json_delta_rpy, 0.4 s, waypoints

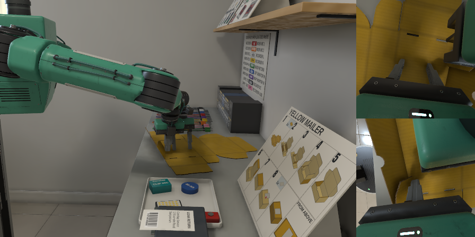R 558 -30 33, 0 17 -99, 100 0 0, 0. L 631 6 17, 1 -35 -94, -100 -1 0, 58. Base. Camera 278 -1143 457, 27 93 -25, 96 -27 3

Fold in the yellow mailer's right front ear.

{"right": {"position": {"x": 43.6, "y": 9.2, "z": 14.2}, "rotation": {"roll": 0.4, "pitch": -0.2, "yaw": 0.1}, "grip": 0.13}, "left": {"position": {"x": -0.2, "y": 7.0, "z": 18.9}, "rotation": {"roll": 0.5, "pitch": 0.6, "yaw": 1.4}, "grip": 0.44}}
